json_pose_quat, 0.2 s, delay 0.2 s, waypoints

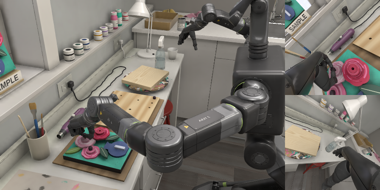R 390 -447 984, 0 1 -100, 88 -48 0, 96, tips 15 -12 123, 21 106 124, 4 106 125, -13 107 122, -28 104 102. L 629 297 823, 4 -3 -100, -99 16 -4, 4, tips 18 -33 106, 18 -59 108, 7 -45 63, -10 -43 56, -22 -42 51. Base. Camera 129 1005 1500, 30 -81 -50, -94 -34 1
{"right": {"position": [0.390, -0.447, 0.984], "rotation": [0.003, -0.859, -0.511, -0.001], "gripper": 0.096, "thumb": [0.015, -0.012, 0.123], "index": [0.021, 0.106, 0.124], "middle": [0.004, 0.106, 0.125], "ring": [-0.013, 0.107, 0.122], "little": [-0.028, 0.104, 0.102]}, "left": {"position": [0.629, 0.297, 0.823], "rotation": [0.006, -0.646, 0.763, -0.021], "gripper": 0.004, "thumb": [0.018, -0.033, 0.106], "index": [0.018, -0.059, 0.108], "middle": [0.007, -0.045, 0.063], "ring": [-0.010, -0.043, 0.056], "little": [-0.022, -0.042, 0.051]}, "base": [0.000, 0.000, 0.000]}

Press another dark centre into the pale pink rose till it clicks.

{"right": {"rotation": [0.002, -0.859, -0.512, 0.000]}, "left": {"position": [0.630, 0.295, 0.819], "rotation": [0.006, -0.646, 0.763, -0.022], "gripper": 0.000, "thumb": [0.019, -0.042, 0.102], "index": [0.020, -0.049, 0.103], "middle": [0.007, -0.044, 0.063], "ring": [-0.010, -0.042, 0.056], "little": [-0.021, -0.041, 0.052]}}
